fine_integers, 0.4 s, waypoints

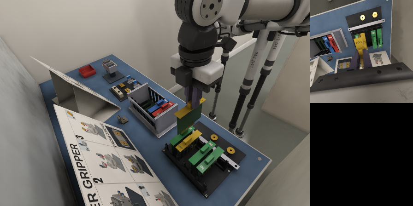R 702 236 251, 1 1 -100, 2 100 1, 11. Base. Camera 940 423 535, -39 -62 -68, -77 62 -12
70219,23563,25058,367,31362,130,1105,0,0,0

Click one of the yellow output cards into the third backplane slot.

68657,8856,24958,355,31417,10,4,-22,-6,2
